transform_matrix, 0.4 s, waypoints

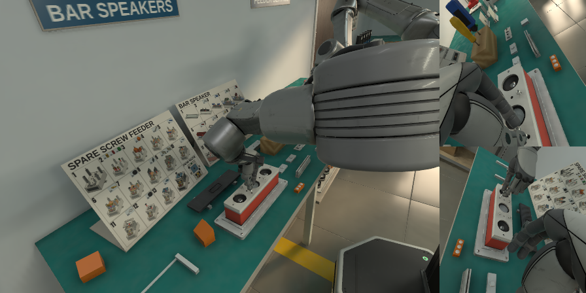R 454 -38 209, 0 0 -100, 56 83 0, 70, tips 11 7 134, 26 94 135, 7 94 135, -11 44 72. L 563 256 117, 0 0 -100, 1 100 0, 0, tips 17 -40 134, 17 -62 135, 7 -47 74, -11 -44 66. Base. Camera 354 772 565, 44 -75 -49, -89 -45 -11
right matrix: -0.829 0.559 0.002 0.454 0.559 0.829 0.003 -0.038 0.000 0.003 -1.000 0.209; gripper: 0.070; thumb: 0.011 0.007 0.134; index: 0.026 0.094 0.135; middle: 0.007 0.094 0.135; ring: -0.011 0.044 0.072
left matrix: -1.000 0.013 -0.002 0.563 0.013 1.000 -0.004 0.256 0.002 -0.004 -1.000 0.117; gripper: 0.000; thumb: 0.017 -0.040 0.134; index: 0.017 -0.062 0.135; middle: 0.007 -0.047 0.074; ring: -0.011 -0.044 0.066
base: 0.000 0.000 0.000

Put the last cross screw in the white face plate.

right gripper: 0.071; thumb: 0.012 0.007 0.134; ring: -0.011 0.044 0.070
left matrix: -1.000 0.013 -0.012 0.563 0.013 1.000 -0.026 0.257 0.011 -0.026 -1.000 0.113; thumb: 0.017 -0.043 0.133; index: 0.017 -0.059 0.134; middle: 0.007 -0.048 0.074
base: 0.000 0.000 0.001
